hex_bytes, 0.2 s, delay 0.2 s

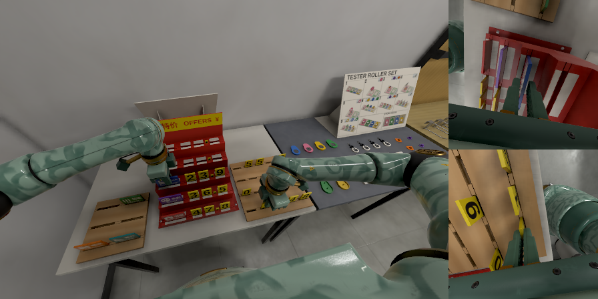R 161 548 232, 0 100 -1, 22 0 -98, 4. L -196 454 277, 0 100 0, -23 0 97, 13. Base. Camera 592, 0 74 68, 100 0 0

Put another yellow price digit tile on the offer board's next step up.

7DC7E86FE800800800FFF80D7FC728800800800E21800800800
